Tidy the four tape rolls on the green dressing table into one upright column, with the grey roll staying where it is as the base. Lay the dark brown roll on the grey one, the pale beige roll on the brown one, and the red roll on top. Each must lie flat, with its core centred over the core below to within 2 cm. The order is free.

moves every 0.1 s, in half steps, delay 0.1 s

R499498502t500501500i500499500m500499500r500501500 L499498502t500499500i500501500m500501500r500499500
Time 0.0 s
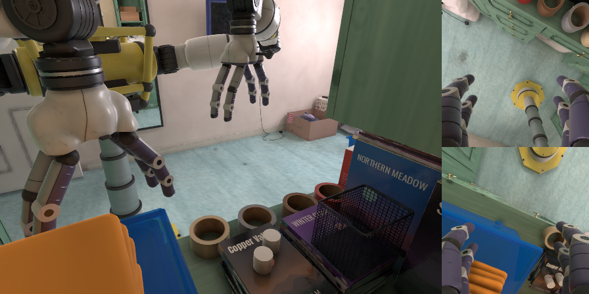C525 R446578344500600500565500576202t530383735i529616735m471616735r471384735e328491348 L518562468500600500435500424202t529617735i529383734m471383734r471617734e556511575

R501490503t500512500i500488500m500488500r500512500 L506506487t500488500i500512500m500512500r500488500e499492497
R504476506 L515514469499498502500r500488500e496482489
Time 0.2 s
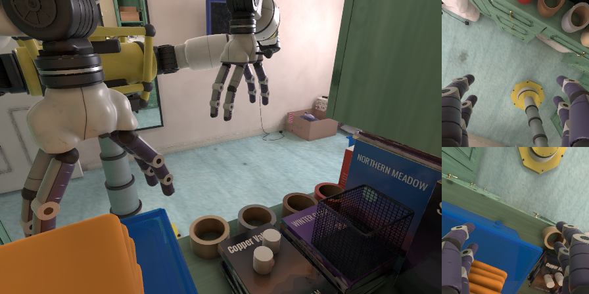C525 R446578345500600500565500576201t530387735i529613735m471613735r471387735e328491348 L518563467500600500435500424202t529614735i529386735m471386735r471614735e556511574

R507468512500492500500t500510500i500489500m500489500r500511500 L520518459499494502500t500489500i500511500m500511500r500489500e495480482
R507472517498482499500t500506499i500490499m500490499r500510499 L522520453497494501500t500494500i500511500m500511500r500489500
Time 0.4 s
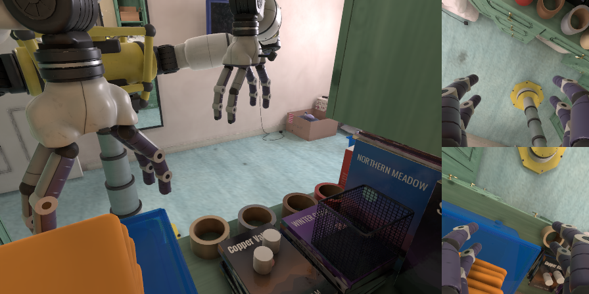C525 R446574346500600500563500578183t530395735i529604735m471604735r471396735e328489349 L520565463499600500437499422184t529605735i529395735m471395735r471605735e556508572

R510482516497472501500t500505500i500489500m500489500r500511500 L526524450496494500500t500495500i500511500m500511500r500489500
R510486516496466500500t500506500i500489500m500489500r500511500 L527524449494494499500t500495500i500511500m500511500r500489500
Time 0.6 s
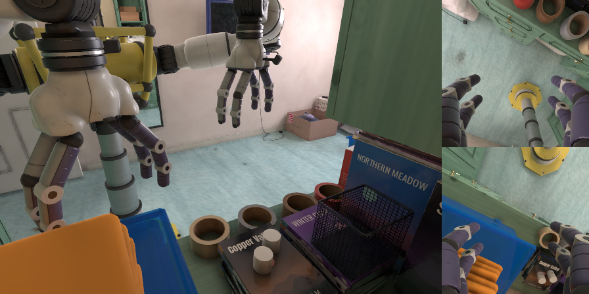C525 R447572347500600499555501584172t530399734i529597735m471597735r471403735e329489349 L523567457498600500438499421173t529601735i529403735m471403735r471597735e555509568

R510490516496464498500t500507500i500489500m500489500r500511500 L526522450494492499500t500493500i500511500m500511500r500489500
R508494515496464498500t500508500i500489500m500489500r500511500 L525522452494492499500t500492500i500511500m500511500r500489500
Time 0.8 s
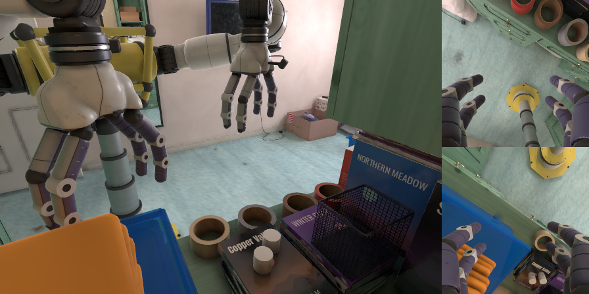C525 R448571349501600498543502590162t530403735i529591735m471591735r471409735e330488350 L526570452498600499441498420163t529597735i529409735m471408735r471591735e555510565

R508496515498464499500t500508500i500489500m500489500r500511500 L524522449494492499500t500492500i500511500m500511500r500489500
R508498515498464499500t500509500i500489500m500489500r500511500 L527524449494492499500t500492500i500511500m500511500r500489500
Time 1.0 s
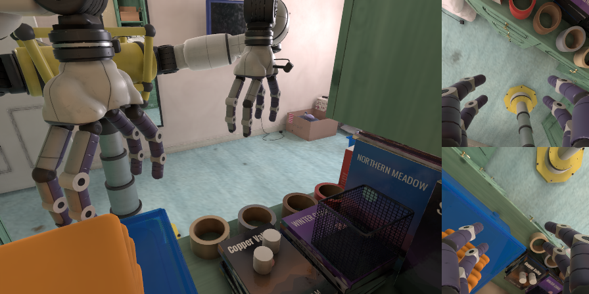C525 R449570351501600497530503595150t530408735i529584735m471584735r471416735e330489350 L528572447497600497443496418151t529592735i529416735m471416735r471584735e555512562

R507498514498464499500t500509500i500489500m500489500r500512500 L526524450493492501500t500492500i500512500m500512500r500488500
R507500514496464498500t500509500i500489500m500489500r500511500 L526522450493492501500t500491500i500512500m500512500r500488500
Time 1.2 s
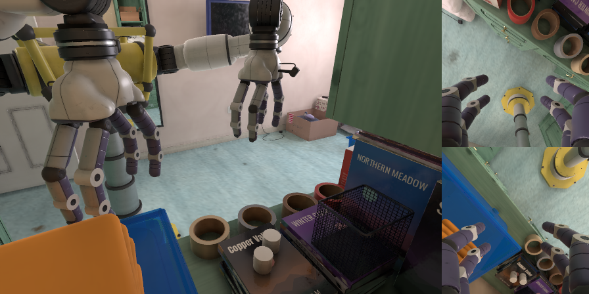C525 R450570352502600496516504599137t530414735i529577735m471577735r471423735e331489350 L531574441496600496445495416139t529587735i529422735m471422735r471578735e554513558

R508500515496464498500t500509500i500488500m500488500r500512500 L526522450494490499500t500491500i500512500m500512500r500488500e496506476
R509500513496464500500t500509500i500488500m500488500r500512500 L524524449494490499500t500490500i500512500m500512500r500488500e495504473
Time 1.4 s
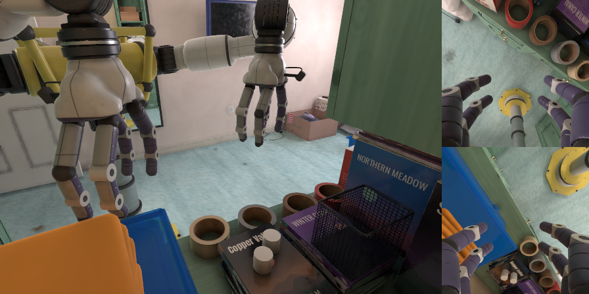C525 R451570354503600495502505600125t530420735i529571735m471571735r471429735e331490349 L534577436496600495448493415126t529581735i529430735m471430735r471570735e554514555

R507500512498464499500t500510500i500488500m500488500r500512500 L524524449494492499500t500490500i500512500m500512500r500488500
R508500515498464499500t500510500i500488500m500488500r500512500 L525524452494492499500t500490500i500512500m500512500r500488500
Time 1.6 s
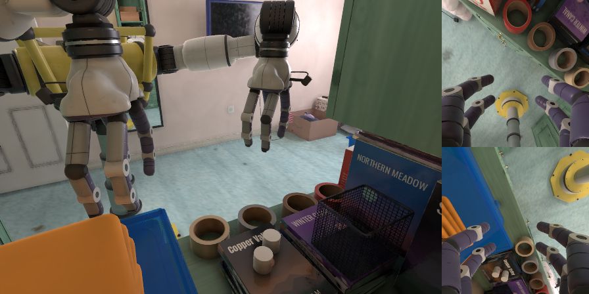C525 R452570355504600494488506599112t530426735i529563735m471563735r471437735e331490349 L536579430495600494451492413113t529575735i529437735m471437735r471563735e553515551

R507500512496464498500t500510500i500488500m500488500r500512500 L526524450494492499500t500491500i500512500m500512500r500488500
R509500513496464498500t500511500i500488500m500488500r500512500 L524524449494492499500t500489500i500512500m500512500r500488500
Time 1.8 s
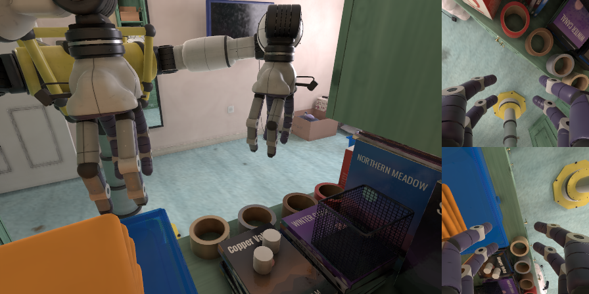C525 R453570357505600494474508596099t530432735i529556735m471556735r471444735e332491349 L539581425495600492453491412100t529569735i529444735m471444735r471556735e552516548

R508500515496464498500t500512500i500488500m500488500r500512500e500498500 L526528450494492499500t500488500i500512500m500512500r500488500
R508500515498466499500t500512500i500488500m500488500r500512500 L525528452494492499500t500488500i500512500m500512500r500488500
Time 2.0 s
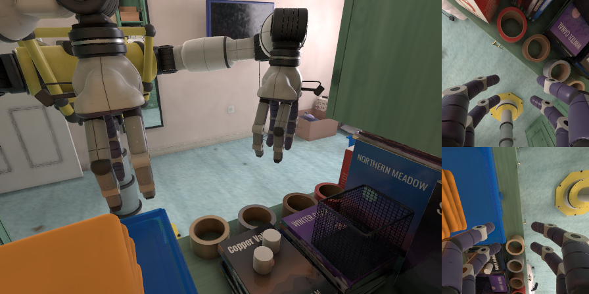C525 R454570358506600493461509592084t530439735i529549735m471549735r471451735e332491349 L541584420494599491456490411085t529561735i529451735m471451735r471549735e551518544

R509498518498464499500t500512500i500488500m500488500r500513500 L525528452494494499500t500488500i500512500m500512500r500488500
R510498516496464498500t500512500i500487500m500487500r500513500 L522530453494494499500t500488500i500513500m500512500r500487500
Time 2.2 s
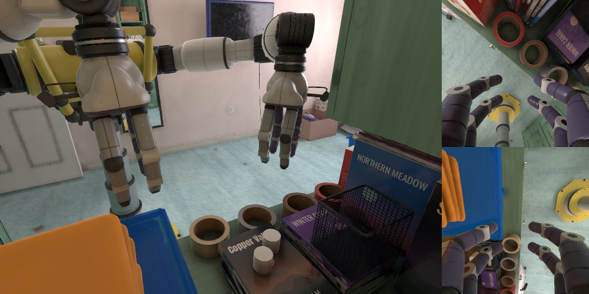C525 R455570360507600493449509585070t530447735i529542735m471542735r471458735e332491349 L544587415494599490458488410071t529554735i529458735m471458735r471542735e550519540

R512500517496466498500t500512500i500487500m500487500r500513500 L522534453495494497500t500487500i500512500m500512500r500488500
R511500519498470499500t500512500i500489500m500489500r500506500 L523536456t500487500i500506500m500511500r500494500
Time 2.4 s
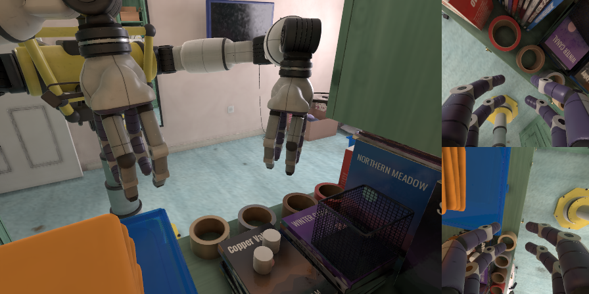C525 R456569361509599493438511578054t530455735i529534735m471534735r471466735e333492349 L546591410494599489460487409055t529546735i529466735m471465735r471534735e549521536

R507500517500480500500t500512500i500494500m500494500r500506500 L519538460496498498500t500487500i500506500m500506500r500494500
Rt500512500i500497500m500497500 L515542469496498498500t500487500i500504500m500504500r500496500
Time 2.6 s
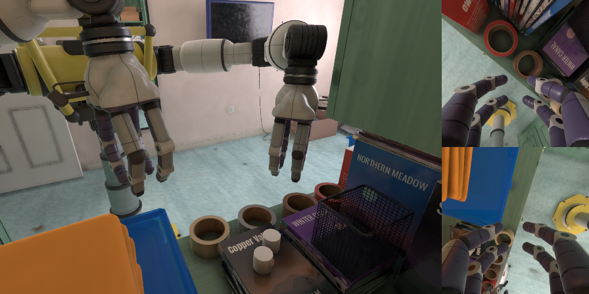C525 R457569363509599493431511572041t530462735i529529735m471529735r471469735e334492349 L549594405493599489461487409044t529538735i529468735m471471735r471532735e547523532

Rt500502499i500495499m500495499r500505499 L509534480t500497499i500506499m500505499r500494499
R500500500t500508497i500486495m500486495r500515495 Lt500491497i500516495m500515495r500484495
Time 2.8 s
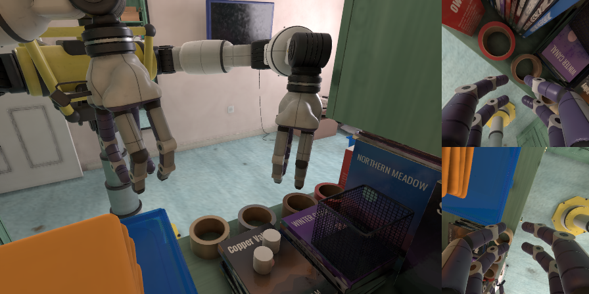C525 R457569364509599493431511572034t530468735i529528735m471528735r471472735e334492349 L550599403493599488461487409034t529531735i529472735m471472735r471528735e547525530

Rt500503499i500496499m500496499r500504499 L501500498t500496499i500505499m500504499r500495499
Rt500510498i500491497m500491497r500510497 Lt500490498i500509497m500508497r500491497
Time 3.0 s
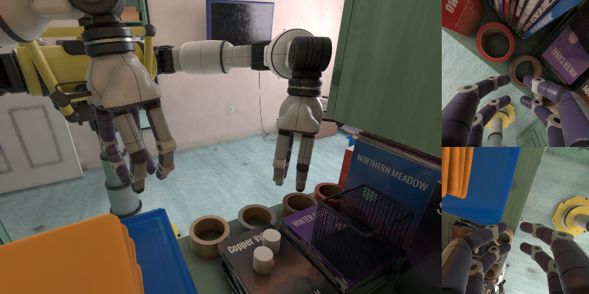C525 R457569364509599493431511572022t530471733i529519732m471519732r471480732e334492349 L550599403494599488461486409021t529527733i529481732m471481732r471519732e547525530

Rt500501502i500508503m500508503r500492503 Lt500500502i500492503m500491503r500508503
L502514501i500492502
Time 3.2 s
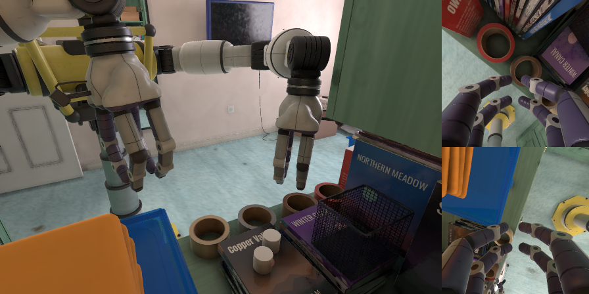C525 R457569364509599493431511572019t530475733i529519732m471519732r471481732e333492349 L550599403495599487461486409018t529524733i529481732m471480732r471519732e547525531

L504532500
Ri500504501m500504501 L504552500498500499500
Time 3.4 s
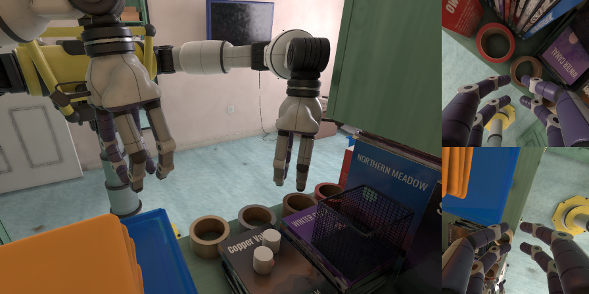C525 R457569364509599493431511572028t530472735i529526735m471526735r471474735e333492349 L550602403495599487461486409028t529527735i529473734m471473735r471526735e547526531

L504560500t500501500
L503556499r500501500
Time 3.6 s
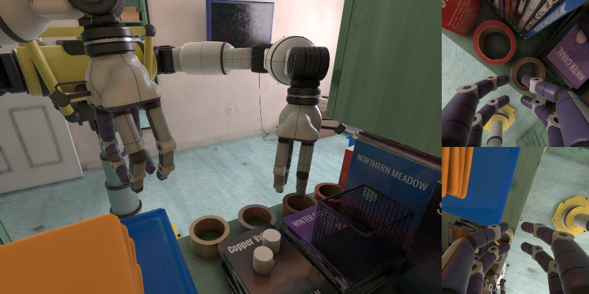C525 R457569364509599493431511572029t530472735i529527735m471527735r471473735e333492349 L551608403495599487461486409030t529527735i529472734m471472735r471527735e547530531

L503544499
L500530500
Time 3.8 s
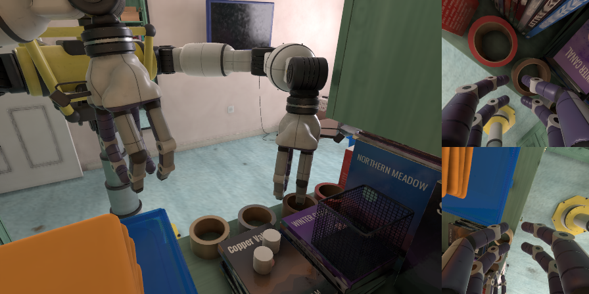C525 R457569364509599493431511572030t530472735i529527735m471527735r471473735e333492349 L551613403495599487461486409030t529528735i529472734m471472735r471527735e547532531

L500512500
hold
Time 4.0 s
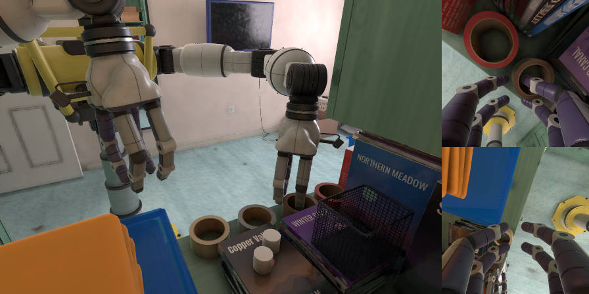C525 R457569364509599493431511572030t530472735i529527735m471527735r471473735e333492349 L551615402495599487461486409030t529528735i529472734m471472735r471528735e547533531

hold
Lt500498500i500501500m500502500r500498500
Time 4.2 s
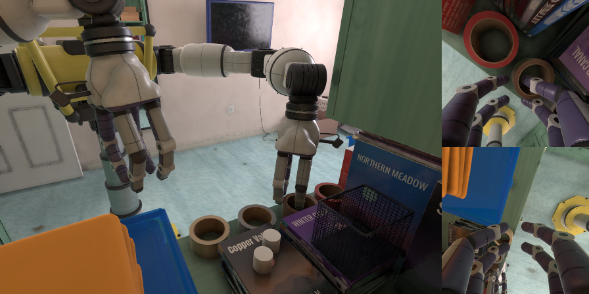C525 R457569364509599493431511572030t530472735i529527735m471527735r471473735e333492349 L551615402495599486461486409030t529528735i529472734m471472735r471528735e548533532

Lt500494500i500505500m500505500r500495500
hold
Lt500494500i500505500m500505500r500494500
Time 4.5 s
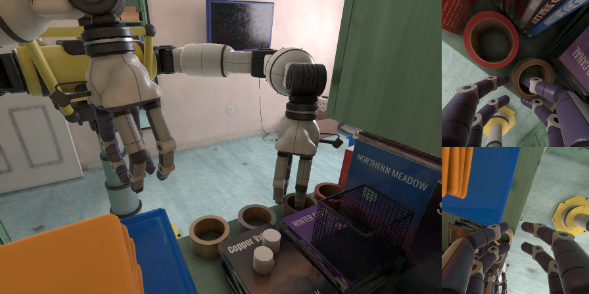C525 R457569364509599493431511572030t530472735i529527735m471527735r471473735e333492349 L551615402495599486461486409024t529524735i529474734m471475735r471525735e548533532

Lt500495500i500505500m500505500r500494500
Lt500495500i500505500m500505500r500494500
